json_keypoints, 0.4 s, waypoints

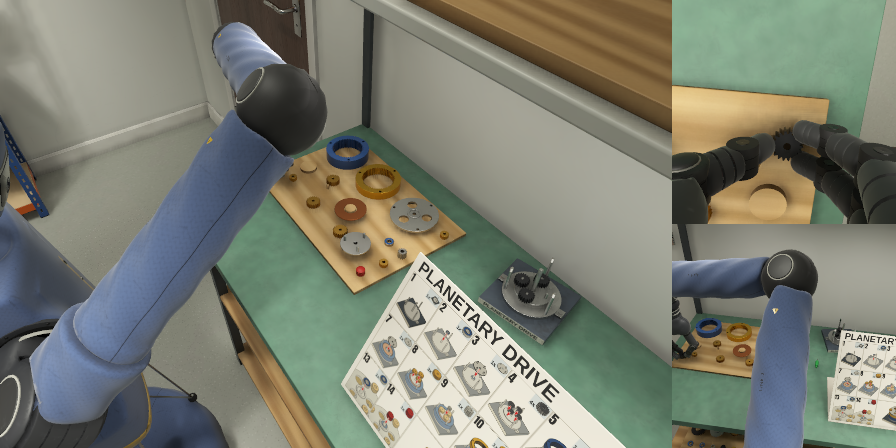R 644 209 48, 0 0 -100, -7 100 0, 14, tips 0 -20 176, 15 17 178, -15 17 177. Base. Camera 293 -747 844, 34 62 -71, 87 -49 -2
{"arm": {"points": [643.9, 208.2, 168.3, 645.5, 191.4, 48.3, 642.9, 225.7, 48.3], "thumb": [0.0, -19.6, 175.7], "index": [15.2, 17.2, 177.9], "middle": [-15.2, 17.4, 177.5]}, "base": [0.0, 0.0, 0.000]}

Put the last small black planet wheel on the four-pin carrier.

{"arm": {"points": [700.6, 79.8, 195.8, 697.7, 69.8, 75.8, 703.1, 89.7, 75.8], "thumb": [0.0, -8.2, 171.5], "index": [15.2, 7.3, 174.6], "middle": [-15.2, 8.6, 174.5]}, "base": [0.0, 0.1, 0.000]}
